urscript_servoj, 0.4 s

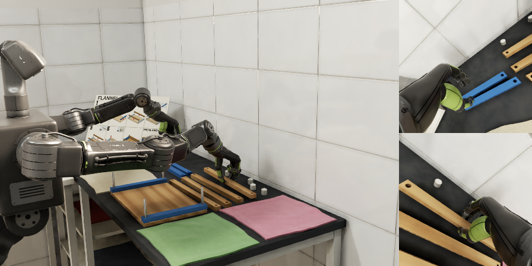R joints 82 0 -76 38 -131 64 -136, 706 -19 30, 0 0 -100, 100 -1 0, 17, tips 15 30 124, 23 62 125, 6 62 125, -10 40 64, -21 39 57. L joints 78 45 -60 81 59 -77 30, 629 290 118, 0 -1 -100, -100 0 0, 31, tips 15 -24 124, 24 -70 126, 7 -70 125, -10 -40 66, -22 -39 59. Torso joints 305. Base. Camera -142 -1356 549, 47 86 -21, 87 -49 -3
servoj([1.4245, -0.0079, -1.3205, 0.6699, -2.2854, 1.1089, -2.3823]) # right
rq_move(210) # right
set_thumb([0.015, 0.030, 0.124]) # right
set_index([0.023, 0.062, 0.125]) # right
set_middle([0.006, 0.062, 0.125]) # right
set_ring([-0.010, 0.040, 0.064]) # right
set_little([-0.021, 0.039, 0.057]) # right
servoj([1.3556, 0.7865, -1.0415, 1.4077, 1.0274, -1.3450, 0.5214]) # left
rq_move(172) # left
set_thumb([0.015, -0.024, 0.124]) # left
set_index([0.024, -0.070, 0.126]) # left
set_middle([0.007, -0.070, 0.125]) # left
set_ring([-0.010, -0.040, 0.066]) # left
set_little([-0.022, -0.039, 0.059]) # left
set_torso([0.305])
set_base([0.000, 0.000, 0.0000])

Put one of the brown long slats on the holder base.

servoj([1.4838, 0.1029, -1.3383, 0.9380, -2.2563, 1.2593, -2.2715]) # right
rq_move(250) # right
set_thumb([0.018, 0.055, 0.115]) # right
set_index([0.022, 0.049, 0.121]) # right
set_middle([0.006, 0.050, 0.120]) # right
set_ring([-0.010, 0.040, 0.059]) # right
set_little([-0.021, 0.040, 0.054]) # right
rq_move(173) # left
set_thumb([0.015, -0.023, 0.124]) # left
set_index([0.023, -0.070, 0.126]) # left
set_little([-0.021, -0.040, 0.059]) # left
set_base([0.000, 0.000, -0.0001])
